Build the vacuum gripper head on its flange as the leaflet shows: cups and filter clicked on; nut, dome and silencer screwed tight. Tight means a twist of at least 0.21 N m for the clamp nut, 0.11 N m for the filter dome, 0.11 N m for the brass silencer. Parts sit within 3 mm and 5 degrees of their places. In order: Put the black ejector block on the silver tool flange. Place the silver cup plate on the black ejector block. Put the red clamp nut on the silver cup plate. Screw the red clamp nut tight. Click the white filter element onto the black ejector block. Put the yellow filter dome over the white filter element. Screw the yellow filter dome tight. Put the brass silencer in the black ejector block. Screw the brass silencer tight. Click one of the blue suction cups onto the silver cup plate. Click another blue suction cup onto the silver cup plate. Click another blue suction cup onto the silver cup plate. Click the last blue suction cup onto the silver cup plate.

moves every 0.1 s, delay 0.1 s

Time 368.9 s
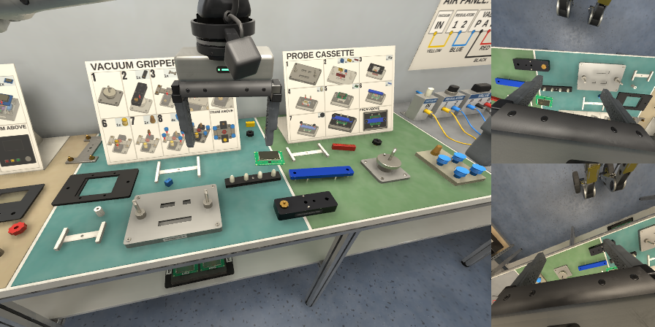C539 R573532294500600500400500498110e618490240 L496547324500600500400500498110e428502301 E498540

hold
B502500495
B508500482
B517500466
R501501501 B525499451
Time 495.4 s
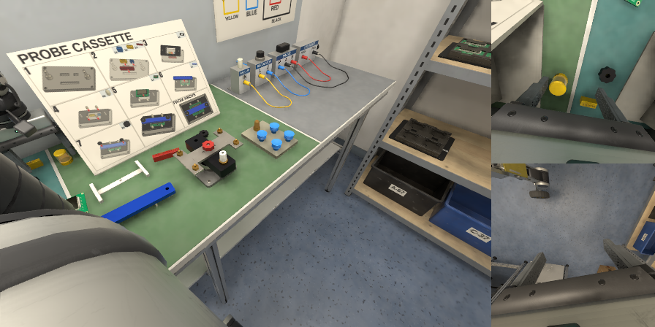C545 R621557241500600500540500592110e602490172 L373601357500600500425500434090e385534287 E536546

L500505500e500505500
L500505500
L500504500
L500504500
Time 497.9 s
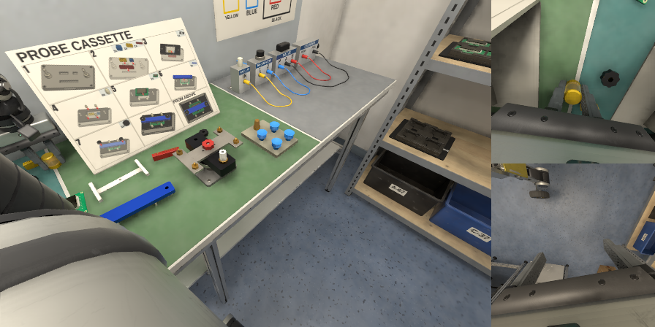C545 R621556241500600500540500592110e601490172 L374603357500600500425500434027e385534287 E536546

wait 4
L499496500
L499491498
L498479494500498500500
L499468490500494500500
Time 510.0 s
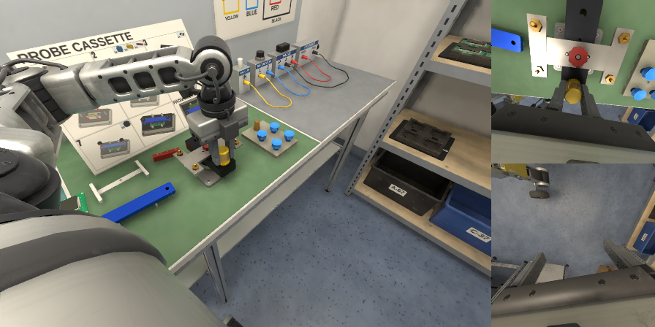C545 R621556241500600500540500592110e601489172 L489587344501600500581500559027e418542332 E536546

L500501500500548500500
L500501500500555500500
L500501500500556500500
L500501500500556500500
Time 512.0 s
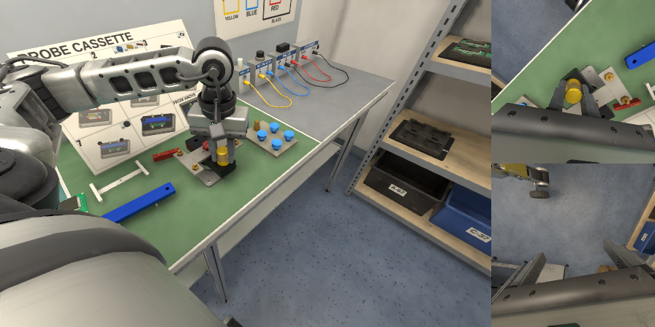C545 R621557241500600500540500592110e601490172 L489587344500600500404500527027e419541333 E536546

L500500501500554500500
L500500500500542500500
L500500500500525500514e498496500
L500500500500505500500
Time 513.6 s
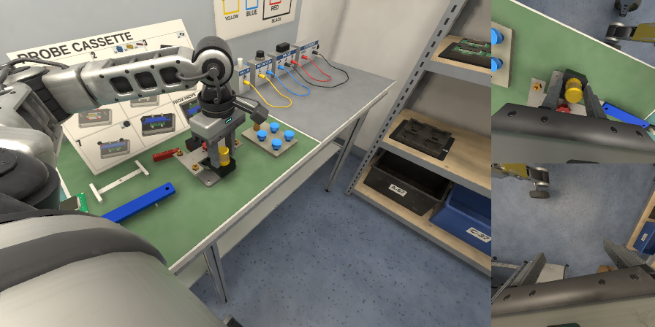C545 R621557241500600500540500592110e601489172 L489587344500600500447500415041e419542332 E536546

L501500500500444500500
L500500500500444500500
L499501500500444500500
L499500500500444500500
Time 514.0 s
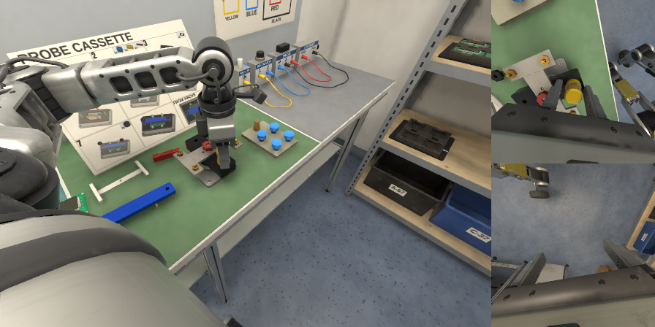C545 R621557241500600500540500592110e601489172 L489587344500600499527499404041e419541332 E536546

L500500500500444500500
L500500500500444500500
L500500500500444500500
L500500500500443500500
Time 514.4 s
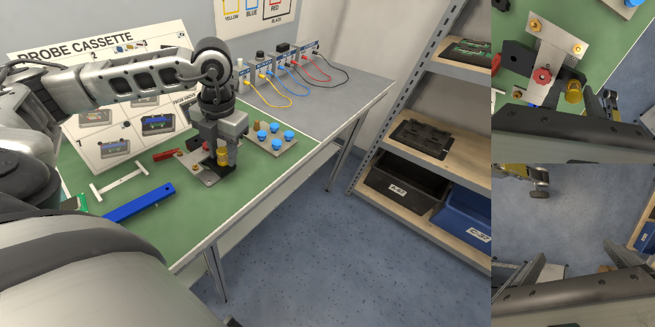C545 R621557241500600500540500592110e601490172 L489587344501600500589499455041e418542332 E536546

L500500500500443501500
L501500500500444501500
L501500500500447500500
L500500500500459500500
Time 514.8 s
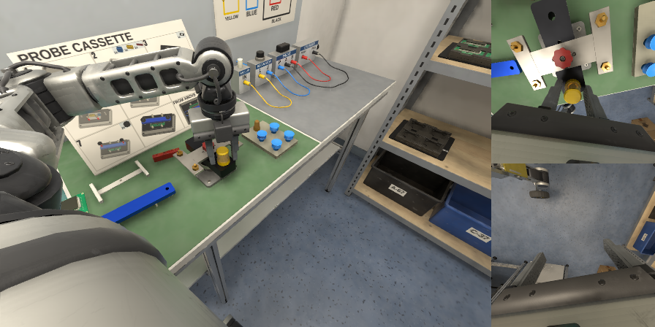C545 R621557241500600500540500592110e601490172 L489587344500600500593500536041e419543332 E536546

L499500500500474500500
L500500500500487500500
hold
hold
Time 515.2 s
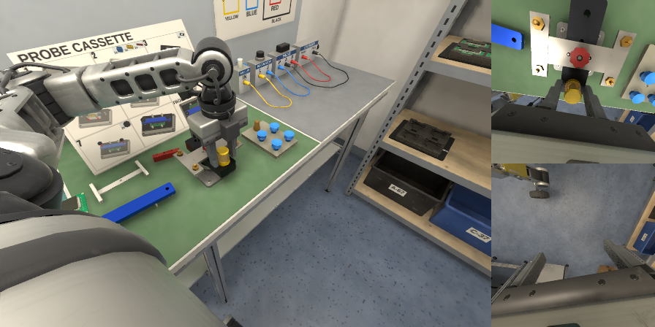C545 R621557241500600500540500592110e601490172 L489587344500600500576500565041e419543332 E536546

L500500500500500500460
hold
hold
hold
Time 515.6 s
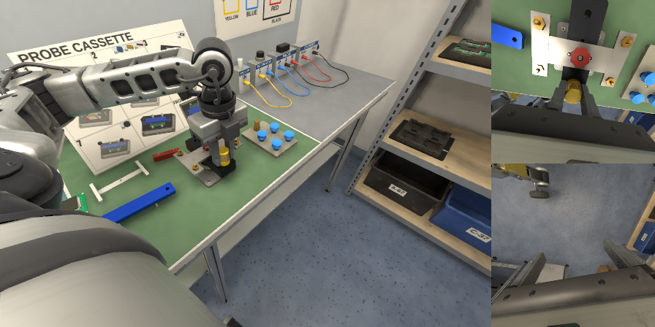C545 R621557241500600500540500592110e601490172 L489587344500600500576500566027e419543332 E536546

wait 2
L500501500500508500500
L500501500500519500500
L500501500500535500500e498496500
L500501500500548500500
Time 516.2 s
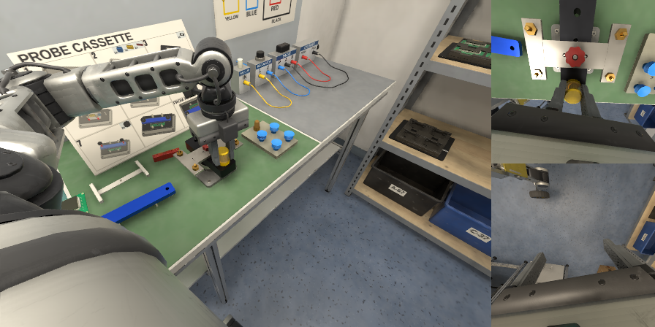C545 R621557241500600500540500592110e601490172 L489587344500600500587500550027e419543332 E536546

L500501500500555500500
L500501500500556500500
L500500500500556500500
L500500500500556500500
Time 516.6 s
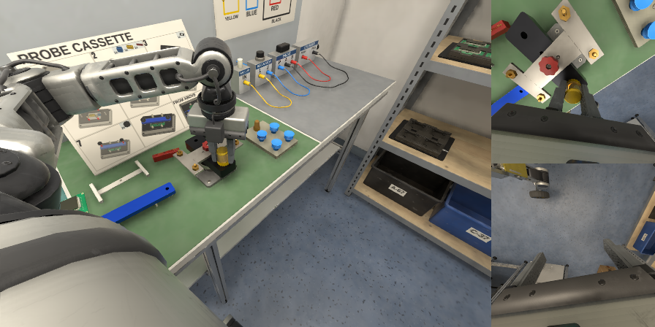C545 R621557241500600500540500592110e601490172 L489588344500600500596500472027e419542332 E536546

L500500500500556500500
L500500500500557500500
L500500500500557500500
L500500500500556500500
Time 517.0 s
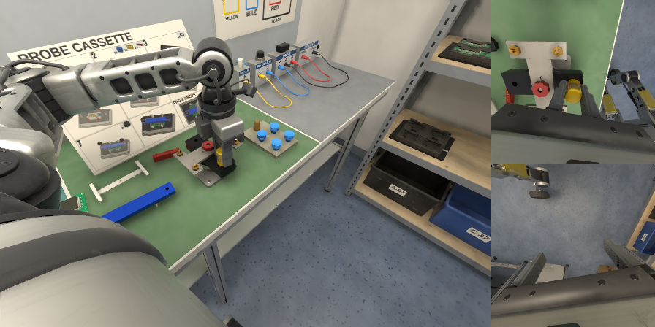C545 R621557241500600500540500592110e601490172 L489588344500600500543500410027e419542332 E536546

L500500500500556500500
L500500500500556500500
L500499500500556500500
L500499500500556500500e498496500
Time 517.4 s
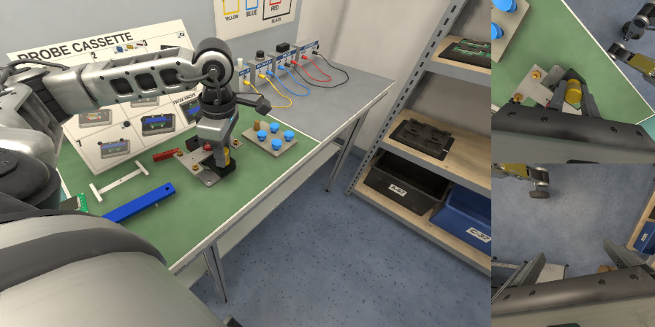C545 R621557241500600500540500592110e601490172 L489588344500600500463500407027e419542332 E536546

L500499500500557500500
L500499501500557500500
L500499501500556500500
L500499501500556500500
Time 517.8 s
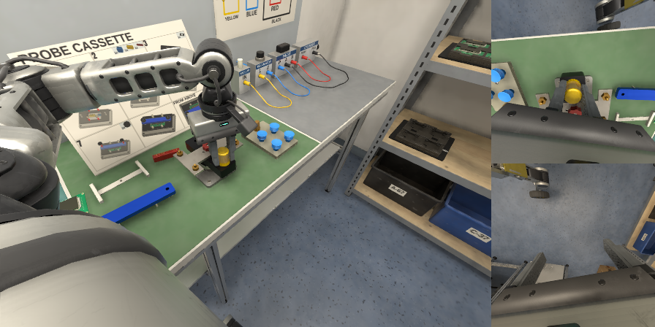C545 R621557241500600500540500592110e602490172 L489588343500600500406500465027e419541332 E536546

L500499501500556500500
L500500500500556500500
L500500501500556500500
L500500501500554500500
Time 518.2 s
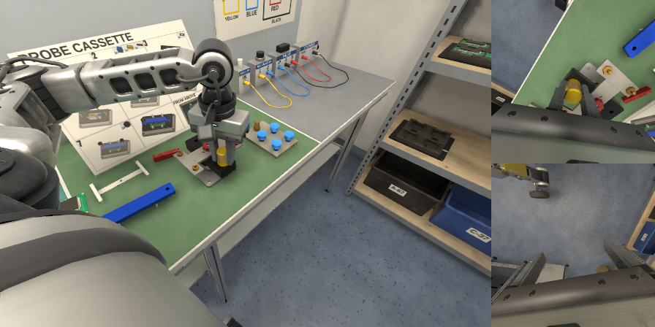C545 R621557241500600500540500592110e602490172 L489588343500600500411500546027e419541332 E536546

L501499501500541500500
L501499501500525500514
L501500501500505500500
L500501500500487500500
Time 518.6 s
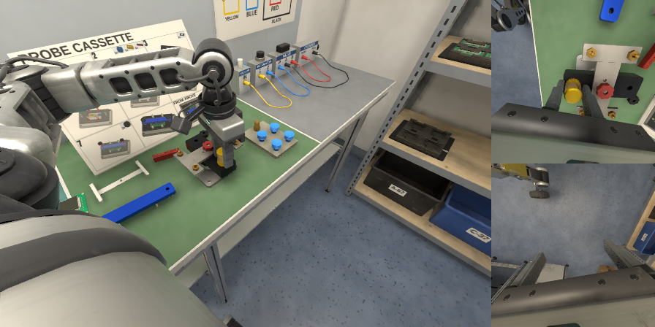C545 R621557241500600500540500592110e602490172 L489588344500600500445500584041e419541332 E536546

L499501499500467500500
L499500500500451500500
L500500500500445500500e499499500
L500501500500444500500
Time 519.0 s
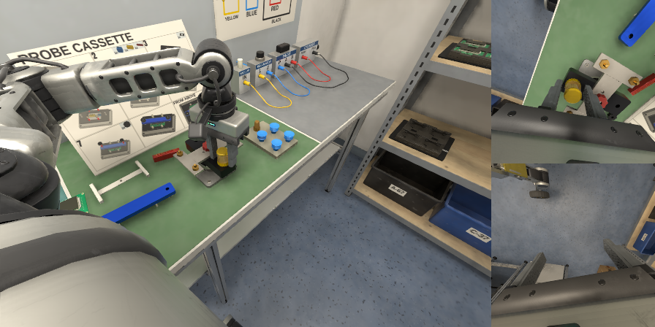C545 R621557241500600500540500592110e602490172 L489588344500600500410500543041e419542332 E536546

L500500500500444500500
L500500500499443500500
L500500500500443500500
L500500500500444500500
